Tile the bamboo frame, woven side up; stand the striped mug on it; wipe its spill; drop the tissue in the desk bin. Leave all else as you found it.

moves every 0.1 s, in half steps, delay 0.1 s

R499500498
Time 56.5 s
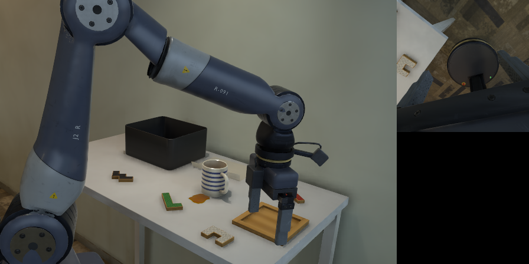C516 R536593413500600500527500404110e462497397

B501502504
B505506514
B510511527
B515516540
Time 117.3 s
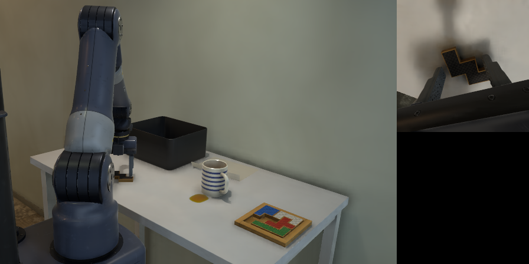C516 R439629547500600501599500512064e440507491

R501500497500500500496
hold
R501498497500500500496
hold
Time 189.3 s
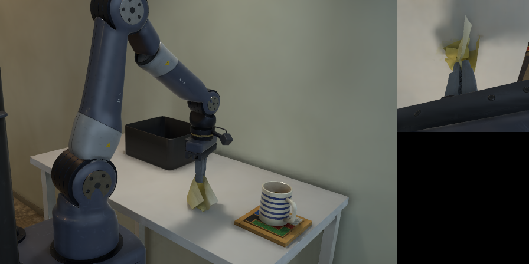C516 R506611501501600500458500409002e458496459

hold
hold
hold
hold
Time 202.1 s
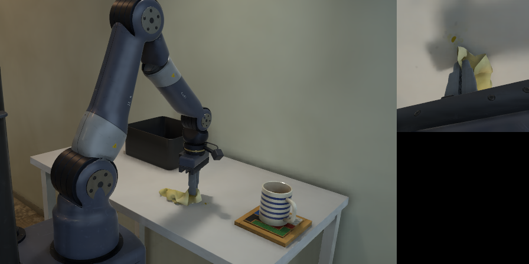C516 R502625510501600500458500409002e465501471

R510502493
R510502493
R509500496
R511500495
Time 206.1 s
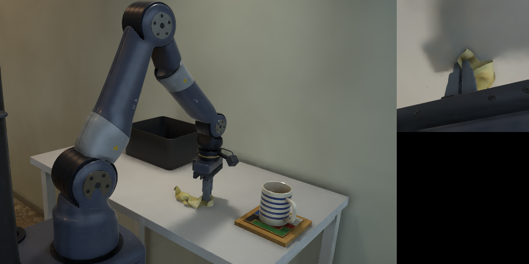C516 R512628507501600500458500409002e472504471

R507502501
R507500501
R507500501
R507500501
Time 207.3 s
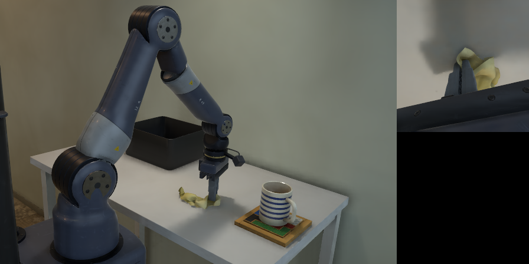C516 R517629509501600500458500409002e475505473

R506498504
R505498502
R503500503
R504500505
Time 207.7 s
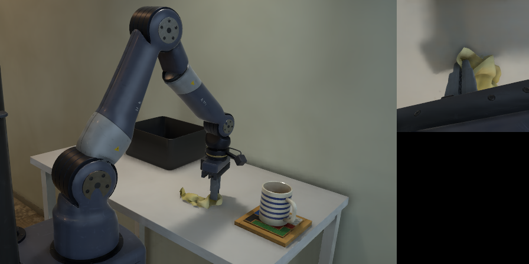C516 R518628510501600500458500409002e476506474

R506500504
R505500502
R503500501
hold
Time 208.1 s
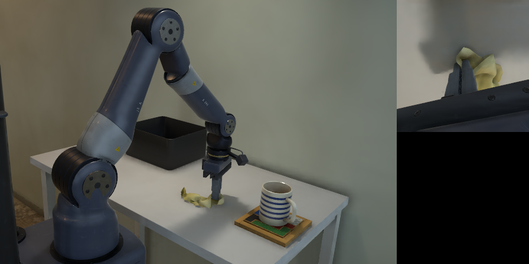C516 R519629511501600500458500409002e476506474

R500498500
hold
hold
hold
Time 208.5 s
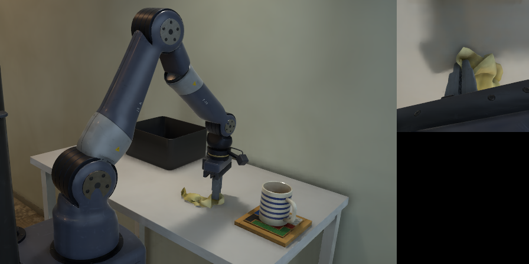C516 R519629512501600500458500409002e477507475

hold
hold
hold
hold
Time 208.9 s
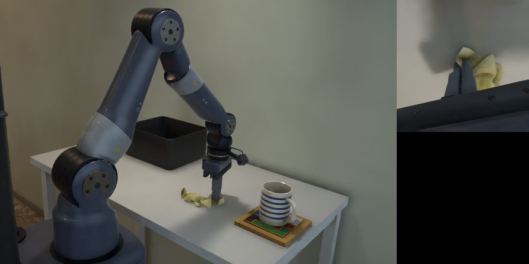C516 R519629512501600500458500409002e477507475

hold
hold
hold
hold
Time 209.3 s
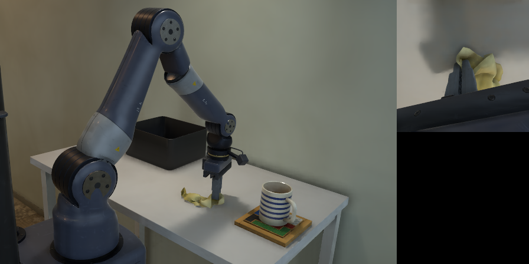C516 R519629512501600500458500409002e477507475

hold
hold
hold
hold
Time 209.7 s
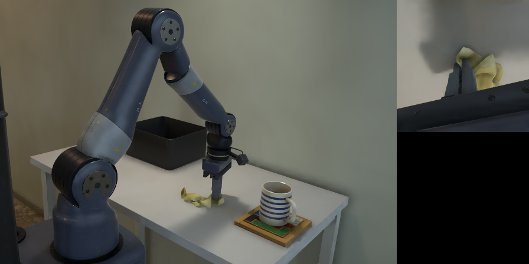C516 R519629512501600500458500409002e477507475

R498500501
R497500503
R498498505
R497498508
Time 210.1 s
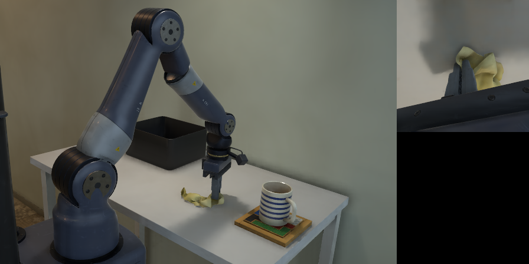C516 R519629512501600500458500409002e476507475

R497498508
R497500508
R497500508
R498498510
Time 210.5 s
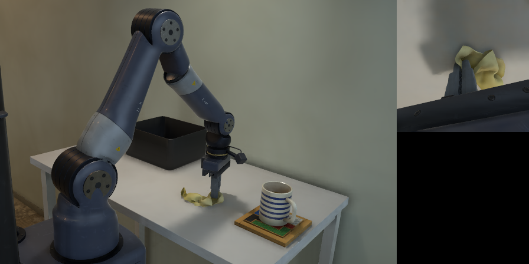C516 R518629514501600500458500409002e476507476

R497498508
R497500508
R497500508
R497498508
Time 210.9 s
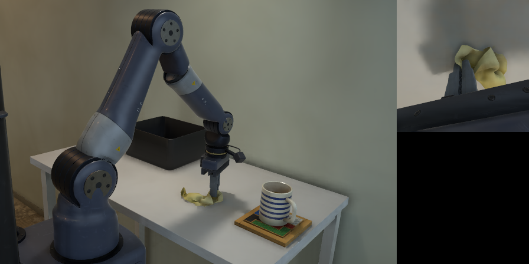C516 R518629516501600500458500409002e476507477

R497498508
R497498508
R497500508
R497500508
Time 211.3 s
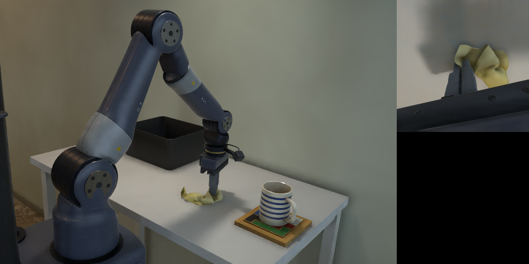C516 R517628518501600500458500409002e476508478

R497500508
R497498508
R497498508
R498498505
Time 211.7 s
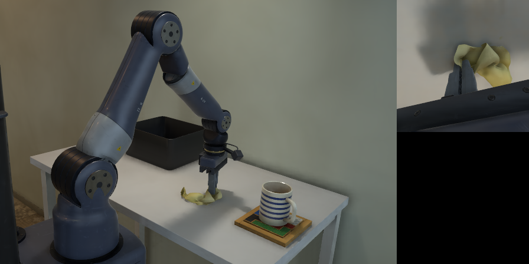C516 R517629520501600500458500409002e476508479

hold
hold
hold
R497488499
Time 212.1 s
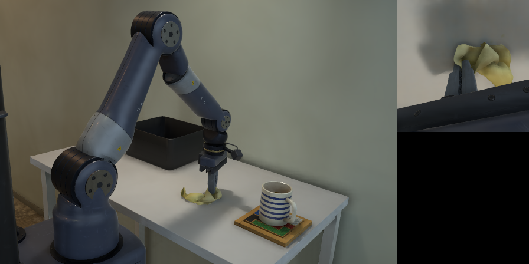C516 R516628521501600500458500409002e476508479

R496476500
R496464500
R494454502
R493444503
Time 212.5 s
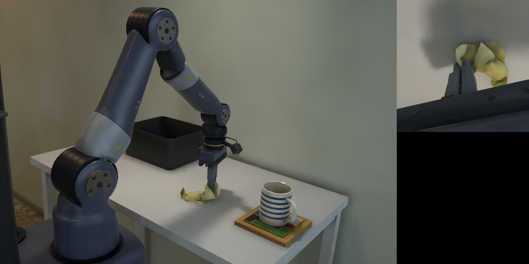C516 R516623521501600500458500409002e473506477

R493440503
R493440503
R493440503
R493438503
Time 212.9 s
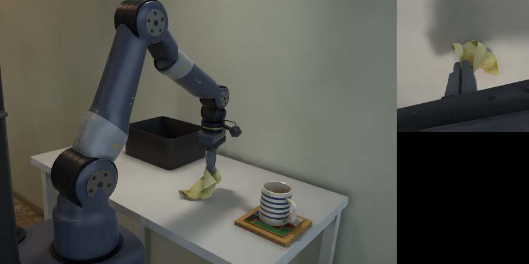C516 R514610522501600500458500409002e468502472

R493438503
R491440504
R490440507
R489442511
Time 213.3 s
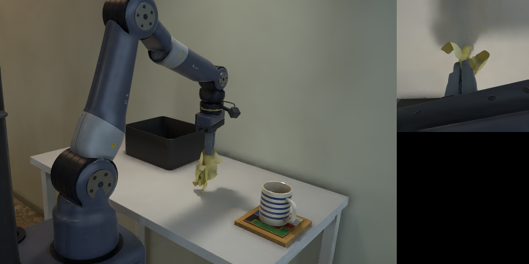C516 R512597523501600500458500409002e462499468

R487442514
R482446519
R479448522
R478450525
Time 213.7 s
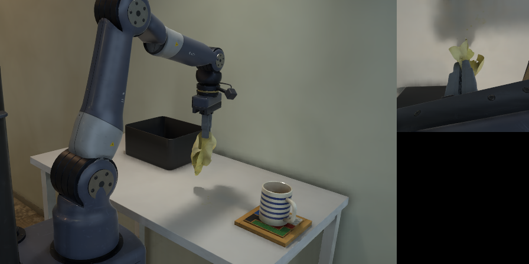C516 R509584527501600500458500409002e459498465

R479450526
R478452529
R477452532
R477452532
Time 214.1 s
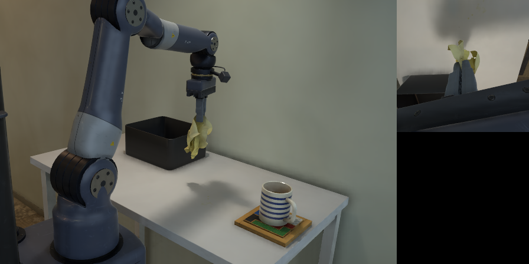C516 R504574534501600500458500409002e457497465

R478454529
R477456527
R480460524
R484470520
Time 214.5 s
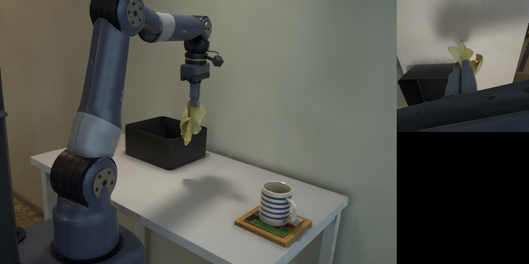C516 R499564540501600500458500409002e456498468

R490480513
R493488505
hold
hold
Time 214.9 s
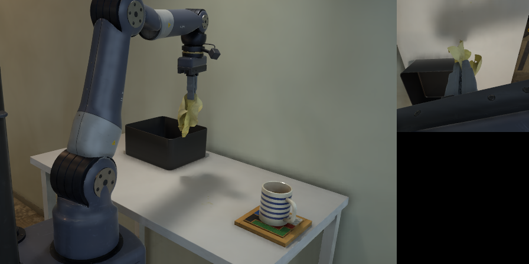C516 R497560543501600500458500409002e455498469

hold
hold
hold
R503500497
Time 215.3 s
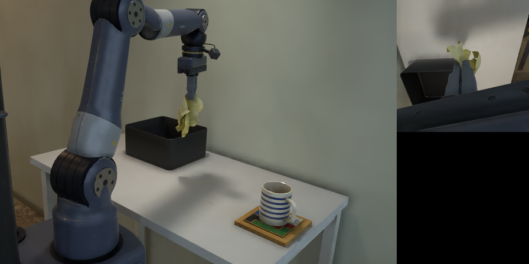C516 R497560543501600500458500409002e455498469

hold
hold
hold
hold
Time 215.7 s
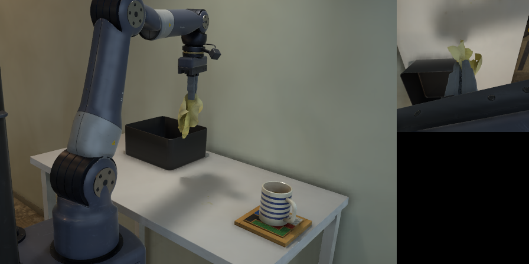C516 R497560543501600500458500409002e455498469

hold
hold
hold
hold
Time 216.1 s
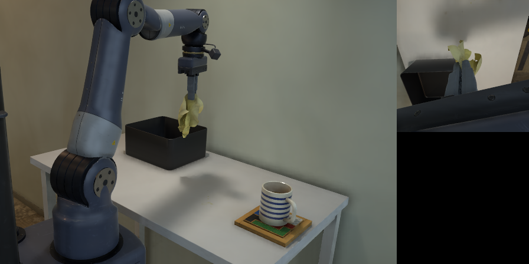C516 R497560543501600500458500409002e455498469

hold
hold
hold
hold
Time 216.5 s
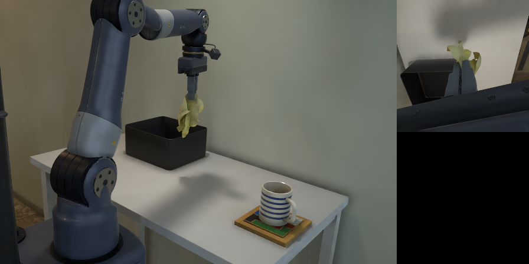C516 R497560543501600500458500409002e455498469

hold
hold
hold
hold
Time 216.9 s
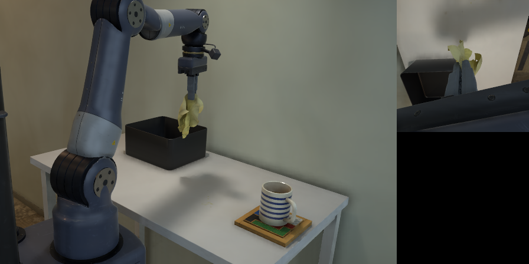C516 R497560543501600500458500409002e455498469

hold
hold
hold
hold
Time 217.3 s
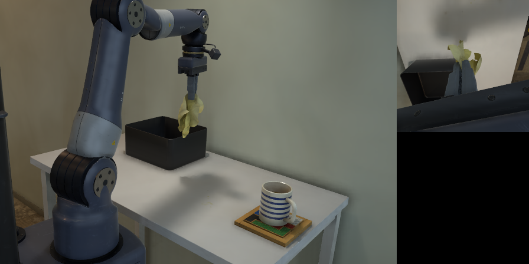C516 R497560543501600500458500409002e455498469

hold
hold
hold
hold
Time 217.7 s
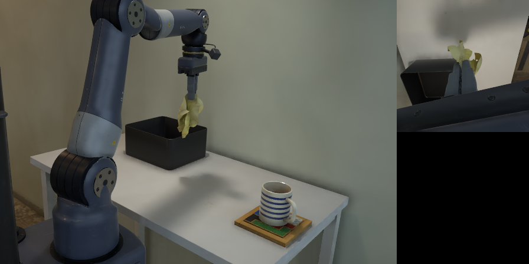C516 R497560543501600500458500409002e455498469

hold
hold
hold
hold
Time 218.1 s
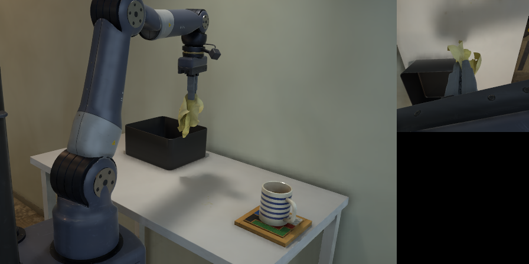C516 R497560543501600500458500409002e455498469

R498496505503498501500
R494492516506498499500
R490490524512498497500
R487488531514498496500
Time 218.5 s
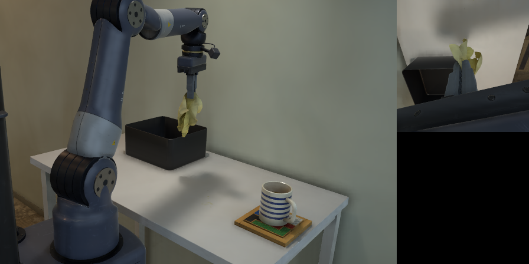C516 R497559545501600503459503409002e455498469

R485484541514498496500
R484482548514498496500
R481480554514498496500
R479478557514498498500
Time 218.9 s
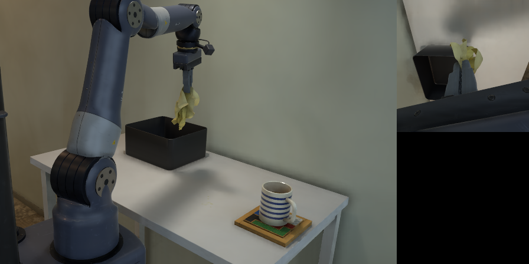C516 R493556555504599513461513409002e454499471

R476480560514498498500
R476482560514496496500
R476488560514496496500
R476492560514498498500
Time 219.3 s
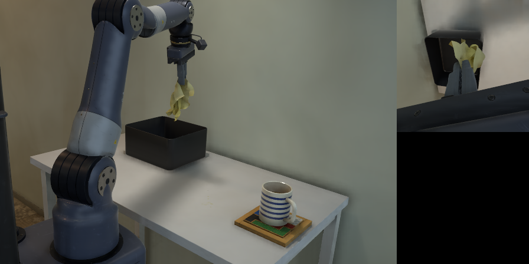C516 R488552568506597522463523410002e454500476

R476494560514498498500
R475496558514498496500
R475500558514498496500
R477500558514498496500
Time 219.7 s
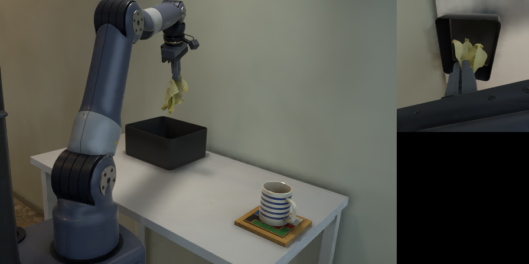C516 R483552582507595532465532412002e453503482

R475500558512498497500
R475502558510498498500
R478512555506498499500
R480522550
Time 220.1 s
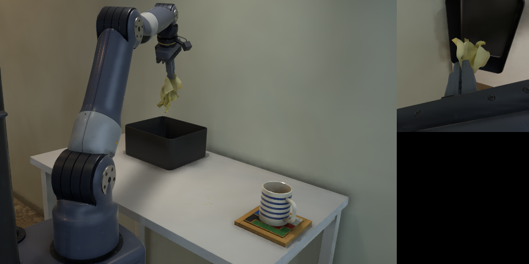C516 R477552595509592539467539414002e453507490

R483538537
R488552523
R495558509
R500558500
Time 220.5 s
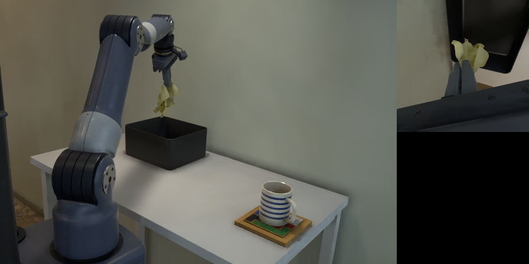C516 R474562603508592539467539414002e452512497

R501560497
R500560496
R501564497
R501564497
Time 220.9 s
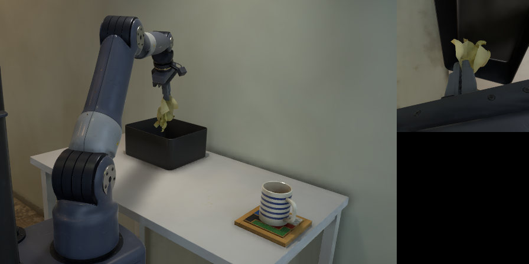C516 R474576603508592539467540414002e452512498

R501560497
R501554497
R501544497
R501536497
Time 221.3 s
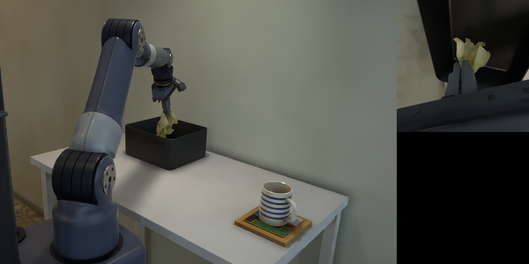C516 R474589604508592539467540414002e453514500

R498528496
R498520496
R501508497502500499500
hold
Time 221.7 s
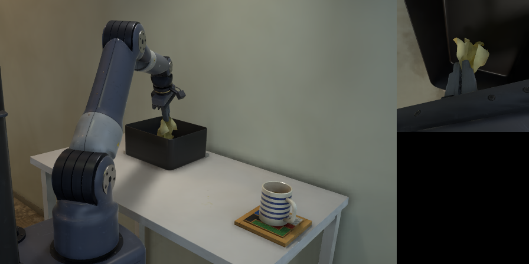C516 R474595604508592539467540414002e453515501

hold
hold
hold
hold
